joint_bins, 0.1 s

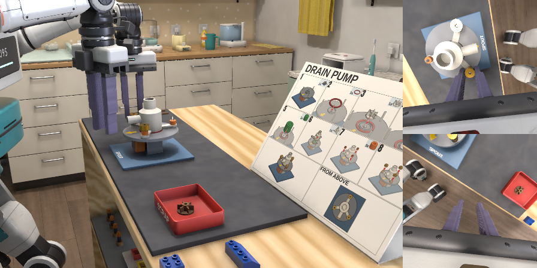R joints 122 50 -105 99 -68 97 3, 446 -260 163, 0 0 -100, 71 -71 0, 34. L joints 112 8 -101 78 -67 87 -9, 474 -2 115, 0 0 -100, -97 -24 0, 23. Torso joints 304. Camera 613 -1081 416, 4 95 -32, 100 -4 0

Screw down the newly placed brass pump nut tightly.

128 128 128 128 128 128 128 68 127 128 130 128 127 129 90 0 128
